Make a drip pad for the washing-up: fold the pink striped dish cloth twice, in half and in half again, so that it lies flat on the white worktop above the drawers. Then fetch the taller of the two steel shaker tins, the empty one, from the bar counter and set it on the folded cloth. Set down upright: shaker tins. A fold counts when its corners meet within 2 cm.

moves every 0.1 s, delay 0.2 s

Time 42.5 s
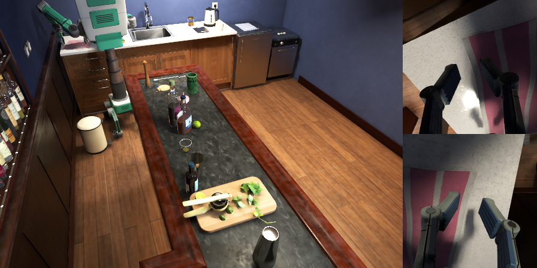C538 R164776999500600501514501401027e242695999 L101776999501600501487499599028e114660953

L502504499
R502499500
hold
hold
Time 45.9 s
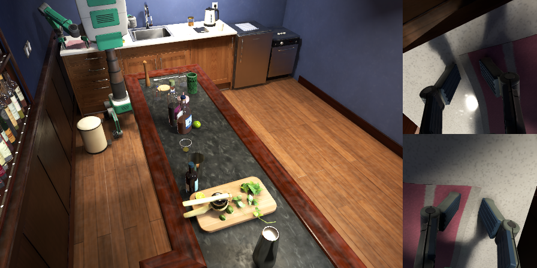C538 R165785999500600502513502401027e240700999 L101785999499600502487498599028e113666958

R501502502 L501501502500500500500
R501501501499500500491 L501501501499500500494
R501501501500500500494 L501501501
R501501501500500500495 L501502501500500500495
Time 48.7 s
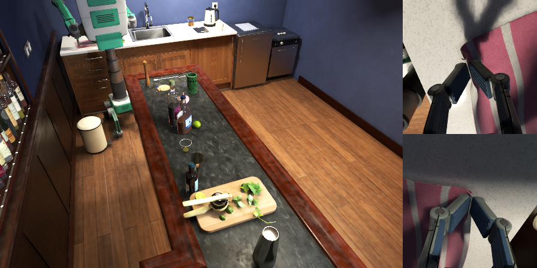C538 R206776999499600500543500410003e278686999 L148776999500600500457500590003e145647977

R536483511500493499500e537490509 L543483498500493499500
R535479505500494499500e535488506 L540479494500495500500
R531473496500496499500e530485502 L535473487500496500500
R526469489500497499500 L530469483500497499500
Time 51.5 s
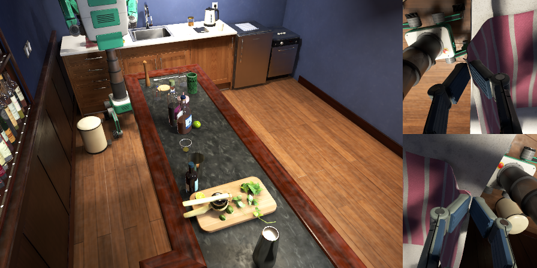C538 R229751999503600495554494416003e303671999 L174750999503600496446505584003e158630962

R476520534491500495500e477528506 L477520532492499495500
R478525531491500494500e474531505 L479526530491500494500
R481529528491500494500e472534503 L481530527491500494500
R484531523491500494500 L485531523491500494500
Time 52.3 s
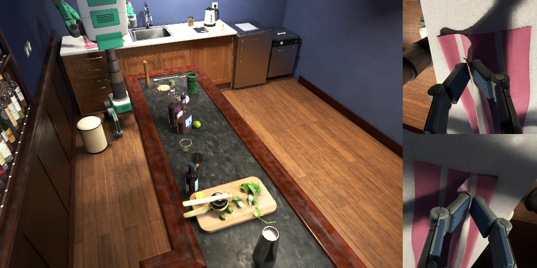C538 R213771999519594470551465422003e284695999 L159771999520594471449535578003e140661986

L500502501499500500500
R501498499500500500500
hold
hold
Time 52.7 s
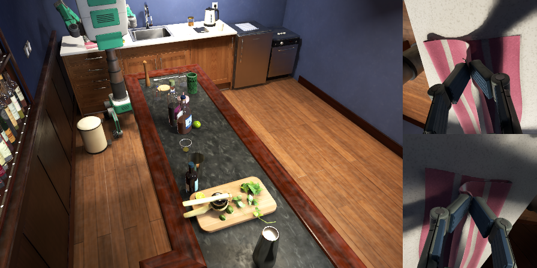C538 R212774999520593469551463422003e282697999 L158774999521593469449537578003e140665988

hold
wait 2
R502498500
hold
hold
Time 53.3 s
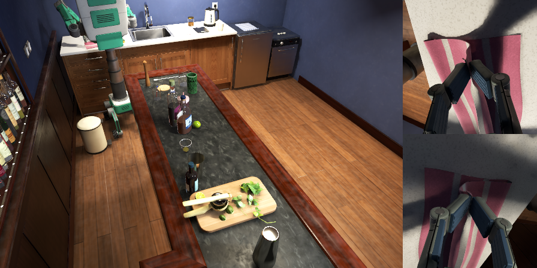C538 R212774999520593468551462422003e282697999 L158773999520593469449537578003e140665988

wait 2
R500500499 L500500500
R498507501500501500500 L496507504500501500500
R496514503500502500500 L493514508499502500500
R495518506e490519498 L492518511
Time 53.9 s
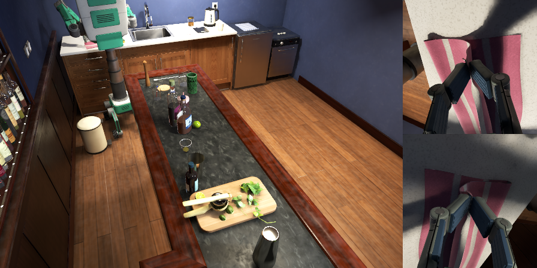C538 R212774999520593468551462422003e281698999 L158774999520593469449537578003e139666989

R494517508 L493517510500501500500
R496512507 L496512507
R498507504501500501517 L498507504501500500516
R500503501 L499502501
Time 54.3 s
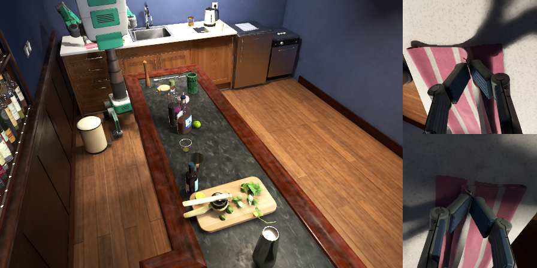C538 R209781999520592468549462422003e278703999 L154781999520592468451538578003e139674993

L500500500
hold
hold
hold
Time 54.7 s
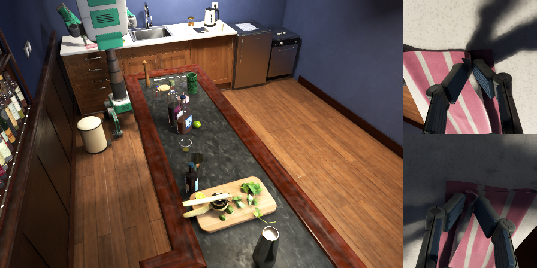C538 R209783999519593468549463421020e278704999 L154783999520593468451538578020e139675994

R500498500
R499499502502500501500 L499499501502500501500
R498499504504500502500 L498499504504500503500
R497500505508500505500 L496499506508500505500
R496500507512500508500 L496500507512500507500
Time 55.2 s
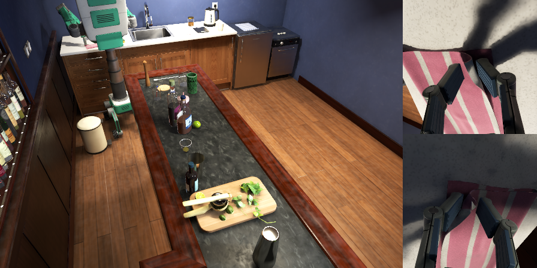C538 R208783999519594470550465421020e278703999 L153783999519593470450536579020e139674993

R495499508514500509500 L495500508514500509500
R495499509514500509500 L495499508514500509500
R495499509512500507500e506494501 L496499508512500508500
R496498507510500506500 L496498507510500506500
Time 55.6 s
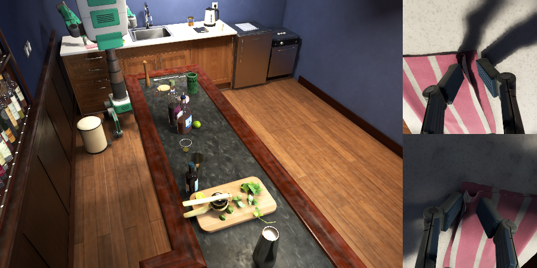C538 R206784999509599486552483417020e281698999 L151784999509598485448518583020e143668992

R497491505508500505500 L497491505508500505500
R500483501506500504500 L499483501506500504500
R504477494 L504477495
R507476489 L508476489
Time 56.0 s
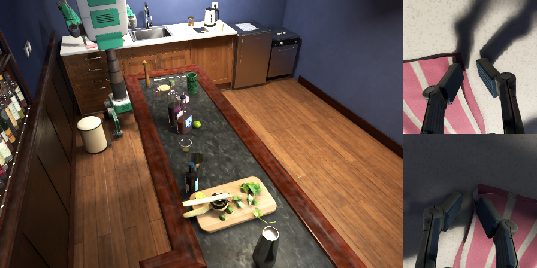C538 R205781999500600500553499415020e283694999 L149781999501600499447501585020e147662991

R508481487 L508481487
R507488489e506496501 L507488488
R504494493
R502498497 L502498497
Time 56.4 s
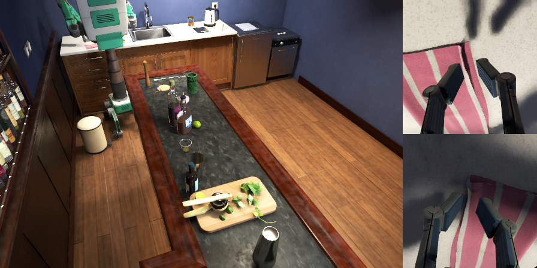C538 R207773999500600501553501415020e287688999 L152774999500600500447500585020e148654987

hold
hold
L505503485500500500480
L510510474
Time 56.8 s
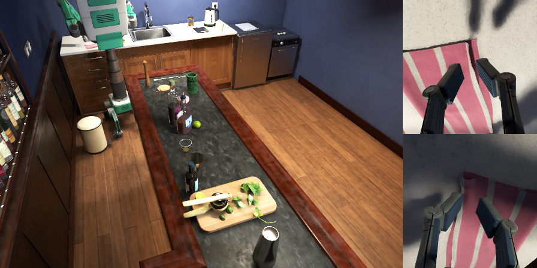C538 R208773999500600500553500415020e287688999 L152773999500600500447500585020e149654986

L508516478
L503519492
L500519500
L499516502
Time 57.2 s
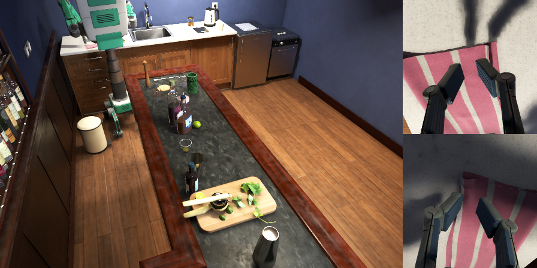C538 R208773999500600500553500415020e287688999 L155778999500600500447500585002e150654988

L499509501
L500505500500500500514
L499501501
L498500502500500500528
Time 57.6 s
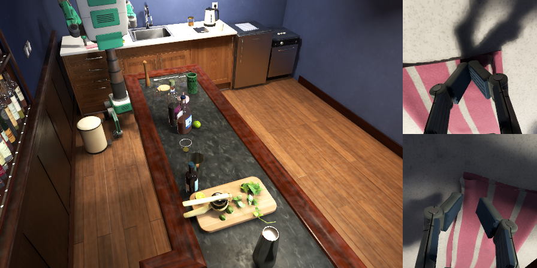C538 R208773999500600500553500415020e287688999 L155785999500600500447500585000e150658991

L497500504
L497500505500500500540
L497501505500500500525
L496501505
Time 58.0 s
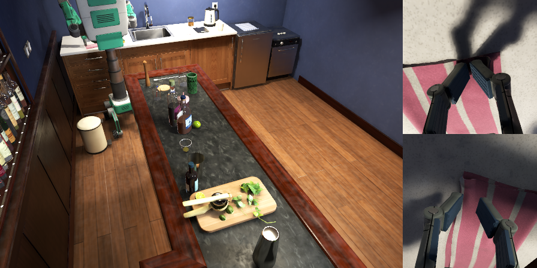C538 R208773999500600500553500415020e287688999 L154785999500600500447500585028e149659991

L496501505
L496502505
hold
hold
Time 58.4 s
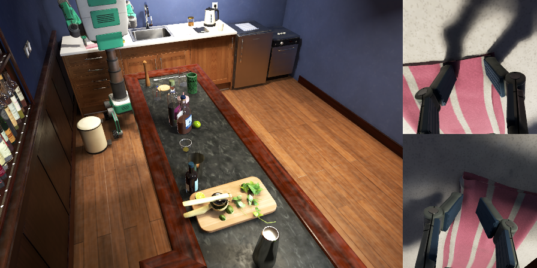C538 R208773999500600500553500415020e287688999 L152785999500600499447501585041e148661991

hold
R493498490500504500500 L500489500
R488498483500508500500e486502496 L500479500
R490498484500507500500e491513500 L500480499
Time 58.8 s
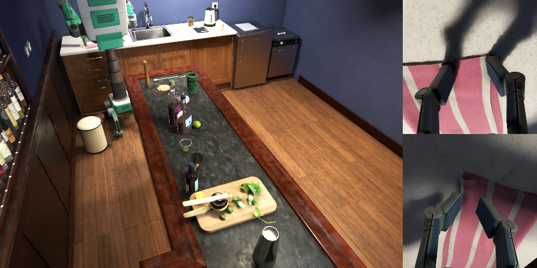C538 R207773999500600500551500414020e286688999 L152784999501600499447501585041e148660991

R497498492e503527506
Re506532507
Re506534506
R501499500e504534504 L501498500
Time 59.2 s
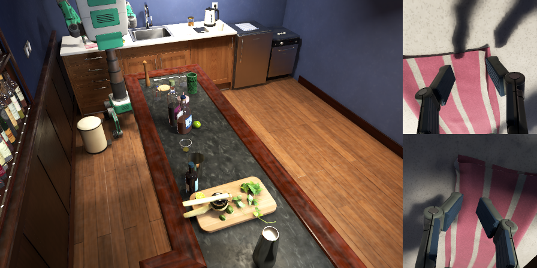C538 R204773999500600500546500411020e286696999 L152779999500600500447500585042e148657988

R497498494501504500513e499532502 L501494499501504500492
R486498478501514500500e483519496 L501487498501512500500
R476496465501523500500e470505490 L499482500501521500500e495496497
R473498459501528500500e465501487 L499489498501527500500e482504490
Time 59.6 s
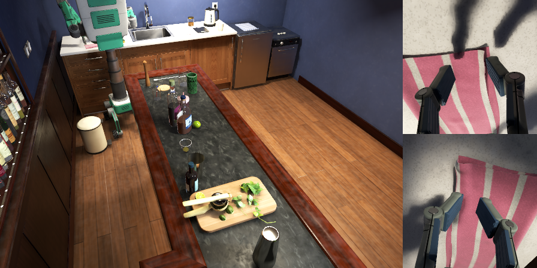C538 R202773999500600500539500408020e285706999 L152777999500600501453500588042e147655987

R473496461501529500500e465500485 L499492499501530500500e477509490
R473495462501530500500e465500484 L498495499501531499500e477510492
R473496462501529500500e466501482 L499496500501532499500e482510494
R474497462501529500500e466501480 L500496499501532500500e482510494
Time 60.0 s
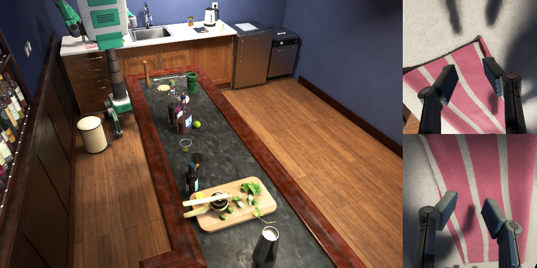C538 R192772999501600502505502400033e271706999 L151774999501600501486499599034e141656983

R475497463500529500500e467501479 L500496499501531500500e483511494
R476496463500529500500e468501477 L500495500501531500500e483511494
R476496463501529500500e469502476 L500496500501531500500e484511494
R475497463501529501500e468503473 L501496500502531500500
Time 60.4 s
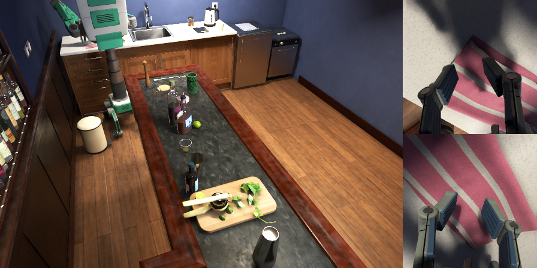C538 R181771999502600502464503407033e258706999 L151773999502600502531498595034e134659980

R476497464501529501500e470502473 L501496499501531500500
R477497465501527501500e472502472 L501495500501530500500
R480499468500525500500 L501498500501527500500
R484505473500521500500 L501505500501522499500
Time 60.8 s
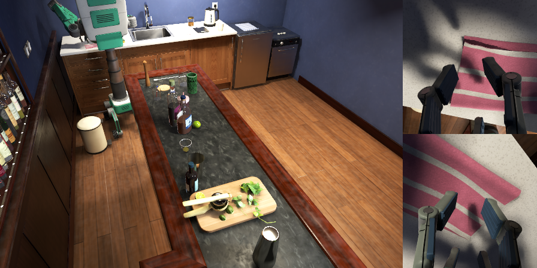C538 R170771999503600502430504429033e245706999 L150771999503600502569496572034e128662977

R489510482500515501500 L501510500501516500500
R495515491500507501500 L501515500500508500500
R500515498 L502515500
R502508500
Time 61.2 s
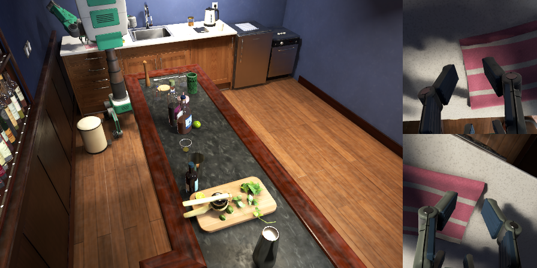C538 R163775999504600502413504450033e239708999 L150775999505600502587495549034e126667978

R502501500
L502498499
hold
hold
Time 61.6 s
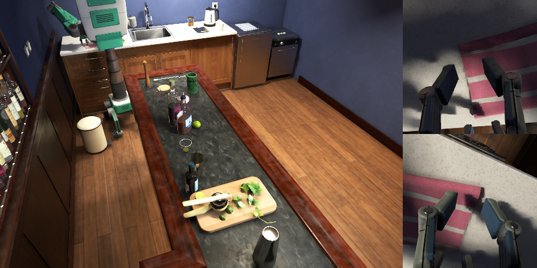C538 R164777999504600502413504450033e239709999 L150778999505600502587495549034e126668979

hold
L502498500
R502499500
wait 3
R500503498501501500500e498509496 L502503500
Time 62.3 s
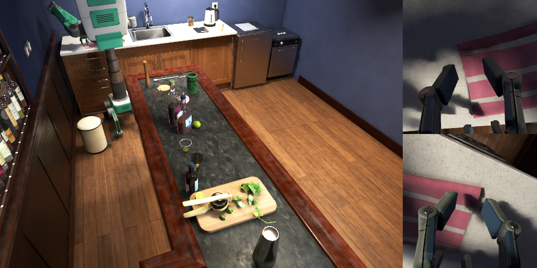C538 R164777999504600502413504450033e239709999 L150778999505600502587495550034e126668979

R499509497e495511493 L502508500500500501500
R500514497 L502513500
R500514499 L501513501
R501512500 L502511500
R501508500 L502507500
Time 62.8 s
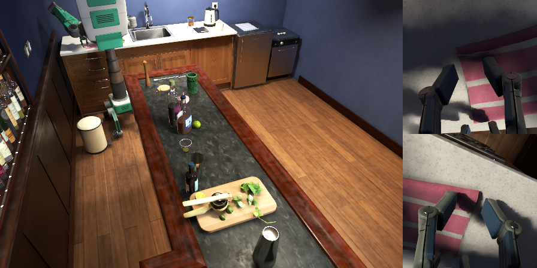C538 R163783999504600502413505451033e238713999 L150783999504600502587496550034e127671981

R502503500
R502500499 L501500499
hold
hold
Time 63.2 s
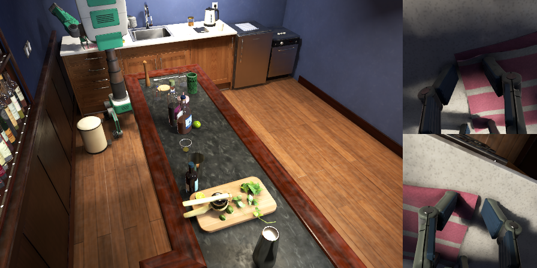C538 R163785999504600502413504451033e238714999 L151785999504600502587496550033e127672982

L501501499
R502501499
R502502499 L501502499
hold
L501503499
hold
R502503499
hold
R502502500500500500490 L502503500500500500490
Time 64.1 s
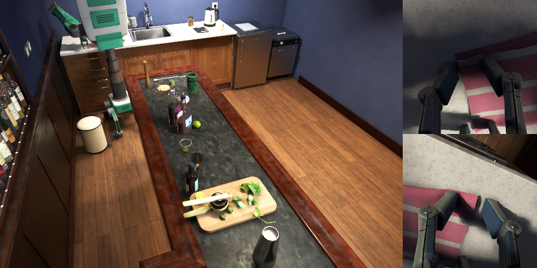C538 R163785999503600502413504451033e238714999 L151785999504600502587496550034e127672982

R503502500 L503502500
R504502501500500500482 L504502501500500500482
R505502502 L505503501
R505502501500500500493 L505502502500500500475
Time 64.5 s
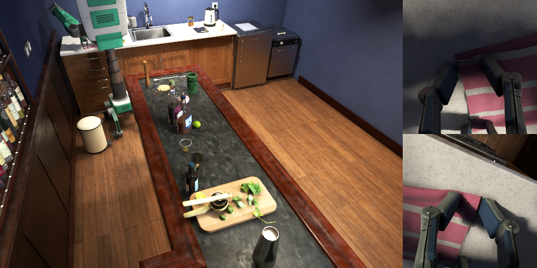C538 R163785999503600503413504451015e239714999 L151785999503600502587496550032e128672982

R505502502 L505502501
R505501501499500500495 L504502500499500500495
R505502502499500500495 L504502501500500500495
R505502502 L504503501
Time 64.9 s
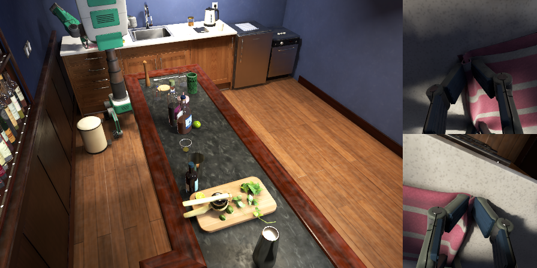C538 R165785999503600502413504451005e239714999 L152785999503600502587496550005e129672983

R505502502 L505503501
R506502502 L505503501
R506502502 L506503502
R505503502
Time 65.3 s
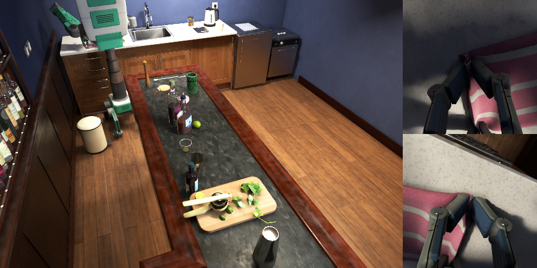C538 R166785999503600502413504451005e240713999 L153785999503600503587496550005e129672984

hold
hold
hold
R507494504 L506494502499500500500
R512484506 L510485505498500501500
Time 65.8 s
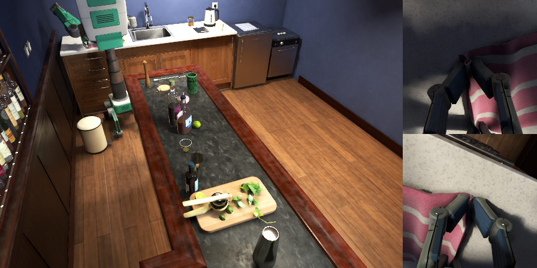C538 R166785999503600502413504451005e241713999 L154785999503600503587496550005e130672985

R517471509499499502500 L515472508498501502500
R521463510e519483523 L519464509498501502500
R526461513498500503500 L523461512498500503500
R530465516497500503500 L527464514498500504500
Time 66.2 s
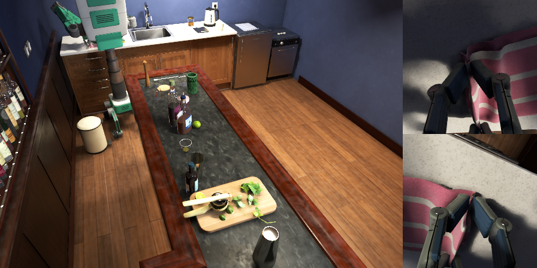C538 R173774999501600501413501450005e247707999 L160774999501600500587499549005e134667985

R533468519497500504500e536486530 L532468517497500505500
R536472520497500504500e541490530 L535472519497500505500
R539478520496500505500e546495530 L539478521496500506500
R540485522496500506500e551498529 L540484522496500507500
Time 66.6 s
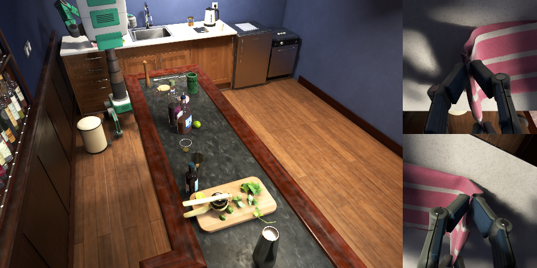C538 R186762999494600497414494450004e261700999 L172762999495600496587507549005e145661990

R541493523495500507500e555504527 L541493523496500508500
R541504523495500508500e558511524 L541504522496500508500
R538515521495500508500e557522520 L539515520495500509500
R535521519495500508500 L535521519496500509500
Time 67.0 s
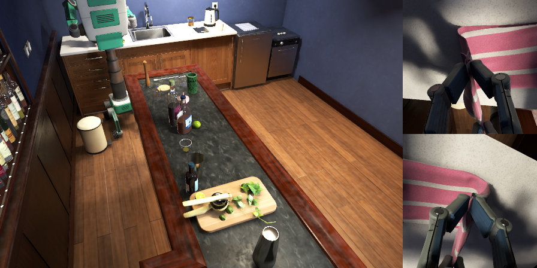C538 R200760999485598492415483451004e284701999 L187760999485598490586518549005e163665999

R530524515495500507500 L530524516496500508500e535544523
R525522513496500507500 L525522512497500507500e523549519
R519518510497500505500 L518518509498500505500e517544514
R514513507498500504500 L513513506499500504500e515535510
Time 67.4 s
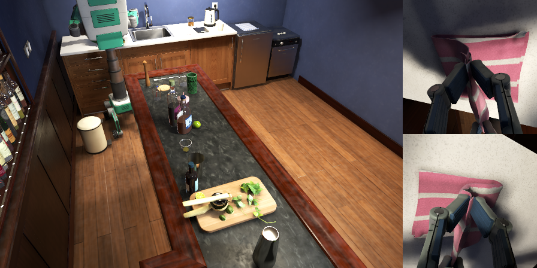C538 R215771999473595484418469453004e305711999 L201771999473595483582532547004e178681999

R507507502 L507507502
hold
hold
hold
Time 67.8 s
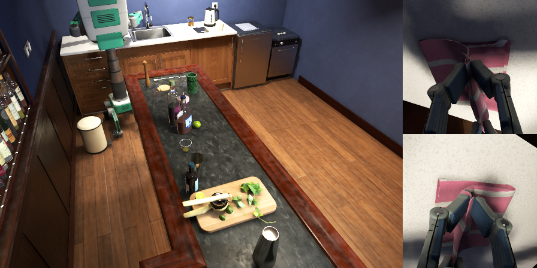C538 R217773999471594483418466453004e312714999 L204774999471594482582534547004e182689999

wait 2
L500499498
R499499498 L499499498
L498499498
hold
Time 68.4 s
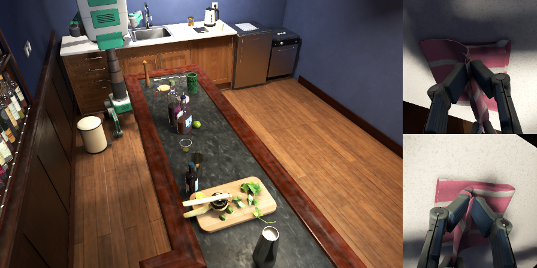C538 R217773999471594483418466453004e311714999 L204774999471594483582534547004e182689999

hold
hold
R497504494 L501504496e500510503
R495511490500500501500 L503511494500501501500e497517503
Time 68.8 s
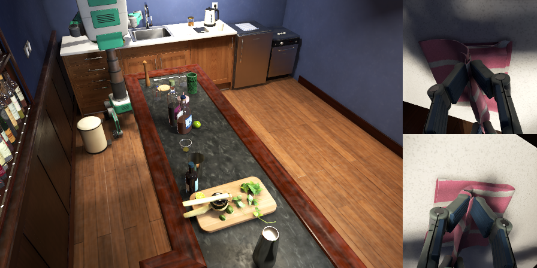C538 R217774999471594483418466453004e311714999 L203774999471594483582534547004e181689999

R499516493 L506515497e500525504
R505516499 L508515501e505528504
R508512503 L508512503
R506508502500500500515 L506509501500500500515
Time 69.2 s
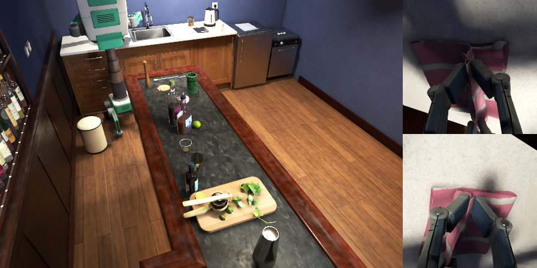C538 R217779999470594483419466453004e311717999 L206779999470594483582535546004e181696999

R503503500
hold
hold
hold
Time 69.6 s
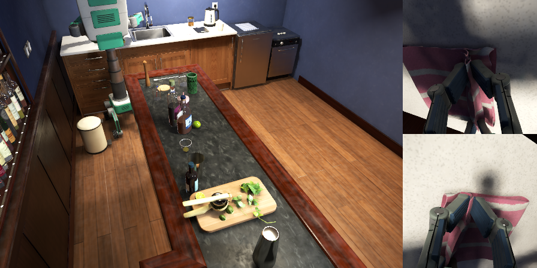C538 R219782999470594483419466453005e313718999 L207782999470594482582535546014e183699999

hold
R500498499 L500498499
R502498501501500498500 L502498500501500498500
R505497502502500496500 L505498501503500496500
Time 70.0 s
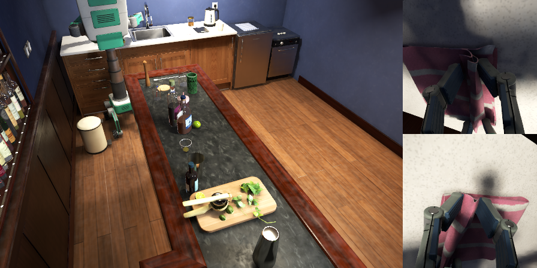C538 R219782999470594483419466453020e312718999 L207782999470594482582535546020e183699999

R507496503504500492500 L506496502505500493500
R507494503506500489500 L507494503506500489500
R506491502508500487500 L507491502507500487500
R505489501508500487500 L505488501508500487500
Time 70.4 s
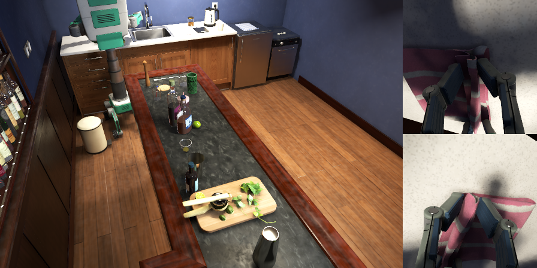C538 R222781999482598489415479451020e309714999 L210781999481598489585522548020e179697999

R501483499507500489500e477484498 L501483499507500488500
R497480497505500491500e478486497 L497480497505500490500e473490493
R492481494504500493500e477488496 L492481494504500493500e473491492
R489486492503500494500e477491496 L489486492503500495500
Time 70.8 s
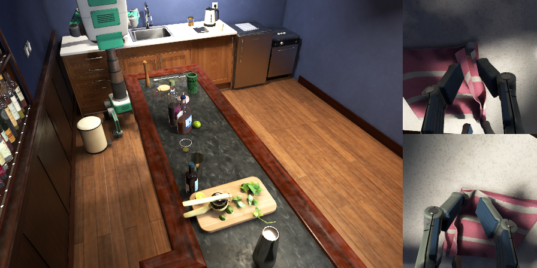C538 R222775999495600497413494450020e300707999 L211775999495600497587506549020e167691999

R488491492 L488490492
R490495493 L491494493
R495497496 L495497496
hold
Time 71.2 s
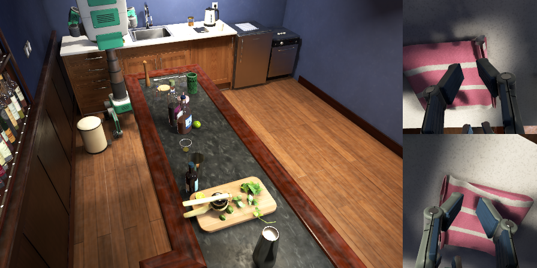C538 R218771999500600500413500450020e292704999 L206771999499600500587501549020e159687999

hold
hold
R507503503
R515508508
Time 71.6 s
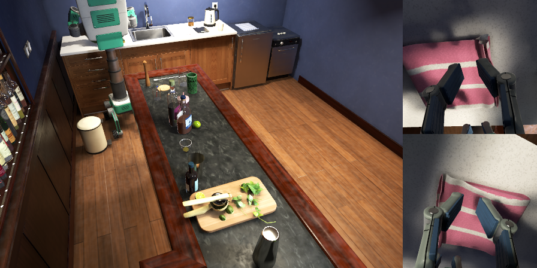C538 R217771999500600500413500450020e292704999 L206771999499600499587501549020e159687999

R520514511e523510505
R521516510e522511504
R515518507e515512502 L500499498
R507516503e508512501
